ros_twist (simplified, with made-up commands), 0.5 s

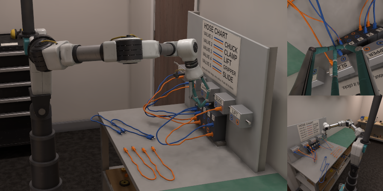R 717 -261 222, 27 1 -96, 82 52 23, 1, tips 0 -6 199, 9 4 197, -5 2 198. Base. Camera -142 -2156 1025, 27 90 -34, 96 -29 1

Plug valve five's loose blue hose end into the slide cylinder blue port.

twist: {linear: {x: 0.005, y: 0.001, z: -0.002}, angular: {x: 0.00, y: 0.00, z: -0.02}}
gripper: {position: 0.000}
thumb: {thumb_x: 0.000, thumb_y: 0.000, thumb_z: 0.000}
index: {index_x: 0.000, index_y: 0.000, index_z: 0.000}
middle: {middle_x: 0.000, middle_y: 0.000, middle_z: 0.000}
cmd_vel: {linear: {x: 0.000, y: 0.000}, angular: {z: 0.000}}
